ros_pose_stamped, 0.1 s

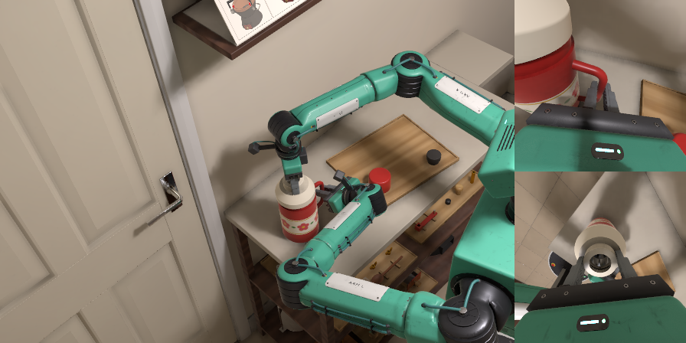R 652 -47 226, -2 -1 -100, 63 -78 0, 58. L 623 -144 90, 86 -19 -47, -21 -98 0, 12. Base. Camera -11 914 1619, 42 -51 -75, -85 -52 -12
right_pose: {position: {x: 0.6522, y: -0.0472, z: 0.2256}, orientation: {x: 0.943, y: 0.333, z: -0.010, w: 0.001}}
right_gripper: {position: 0.0579}
left_pose: {position: {x: 0.6230, y: -0.1443, z: 0.0905}, orientation: {x: 0.853, y: -0.092, z: 0.511, w: 0.054}}
left_gripper: {position: 0.0124}
base: {forward: 0.0000, left: 0.0000, turn_left: 0.000}

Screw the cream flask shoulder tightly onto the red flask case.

right_pose: {position: {x: 0.6527, y: -0.0470, z: 0.2246}, orientation: {x: 0.943, y: 0.333, z: -0.022, w: 0.007}}
right_gripper: {position: 0.0495}
left_pose: {position: {x: 0.6226, y: -0.1444, z: 0.0912}, orientation: {x: 0.852, y: -0.094, z: 0.512, w: 0.051}}
left_gripper: {position: 0.0075}
base: {forward: 0.0000, left: 0.0001, turn_left: 0.000}
